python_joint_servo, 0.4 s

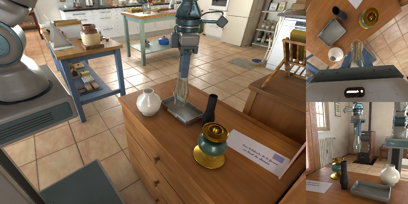R joints 12 34 -34 99 23 54 -15, 474 -308 317, 0 1 -100, -64 -76 0, 33. Torso joints 590. Camera 95 -625 533, 51 64 -57, 77 -63 -1
arm.servo_j([0.209, 0.602, -0.592, 1.732, 0.405, 0.940, -0.265])
arm.gripper.move(0.033)
torso.move(0.590)

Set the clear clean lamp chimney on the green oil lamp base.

arm.servo_j([0.338, 0.710, -0.568, 1.530, 0.423, 1.032, -0.318])
arm.gripper.move(0.027)
